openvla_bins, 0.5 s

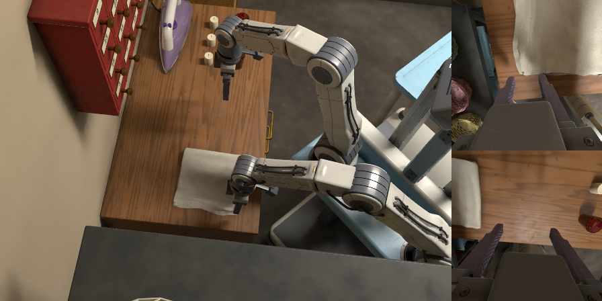R 5 -200 1490, -3 43 90, 10 -90 43, 80. L 34 154 1456, -8 42 90, 11 -90 43, 40. Camera 1440, 2 -43 -90

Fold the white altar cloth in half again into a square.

128 128 128 128 128 128 255 124 131 133 127 133 126 22
